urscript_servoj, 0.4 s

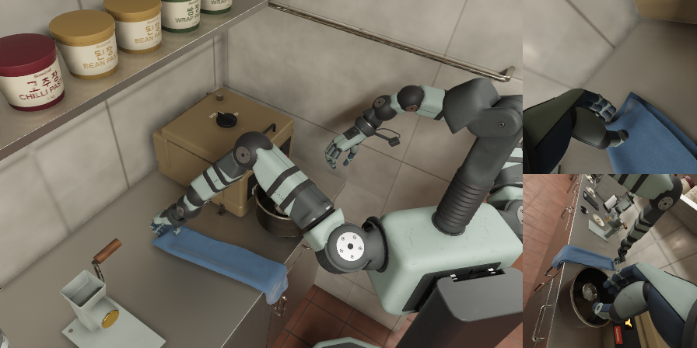R joints 111 18 91 96 50 -30 -93, 413 90 274, -2 10 -99, -17 98 10, 28, tips 13 19 105, 17 60 105, 3 59 106, -10 60 102. L joints 119 29 -38 91 -9 10 21, 429 606 41, 0 -1 -100, -57 -82 1, 33, tips 13 -17 104, 18 -62 105, 4 -62 105, -11 -62 102. Torso joints 773. Camera -389 519 1086, 69 -17 -71, -19 -98 5
servoj([1.9295, 0.3209, 1.5896, 1.6672, 0.8650, -0.5276, -1.6174]) # right
rq_move(165) # right
set_thumb([0.013, 0.019, 0.105]) # right
set_index([0.017, 0.060, 0.105]) # right
set_middle([0.003, 0.059, 0.106]) # right
set_ring([-0.010, 0.060, 0.102]) # right
servoj([2.0829, 0.5031, -0.6667, 1.5923, -0.1638, 0.1757, 0.3656]) # left
rq_move(151) # left
set_thumb([0.013, -0.017, 0.104]) # left
set_index([0.018, -0.062, 0.105]) # left
set_middle([0.004, -0.062, 0.105]) # left
set_ring([-0.011, -0.062, 0.102]) # left
set_torso([0.773])

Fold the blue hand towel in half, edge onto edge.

rq_move(166) # right
set_thumb([0.013, 0.018, 0.104]) # right
set_index([0.018, 0.060, 0.105]) # right
set_middle([0.003, 0.060, 0.105]) # right
servoj([2.0529, 0.5136, -0.6487, 1.5766, -0.1590, 0.1880, 0.3713]) # left
set_thumb([0.014, -0.017, 0.104]) # left
set_index([0.018, -0.063, 0.105]) # left
